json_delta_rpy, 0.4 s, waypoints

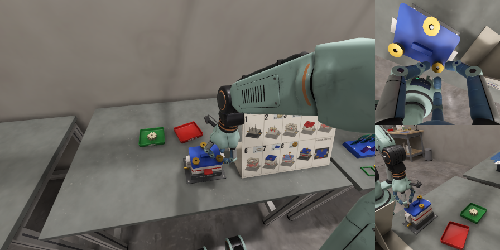R 337 -16 141, -1 1 -100, -16 -99 0, 35, tips 0 -25 146, 22 13 146, -22 13 146. Base. Camera 56 188 619, 69 -19 -70, -27 -96 0

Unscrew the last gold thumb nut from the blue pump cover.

{"arm": {"position": {"x": -0.2, "y": -0.1, "z": -9.3}, "rotation": {"roll": -0.3, "pitch": 0.1, "yaw": -48.4}, "grip": 0.25, "thumb": {"thumb_x": 0.0, "thumb_y": -0.7, "thumb_z": 0.2}, "index": {"index_x": -0.1, "index_y": 0.0, "index_z": 0.0}, "middle": {"middle_x": 0.5, "middle_y": -0.5, "middle_z": -0.5}}}
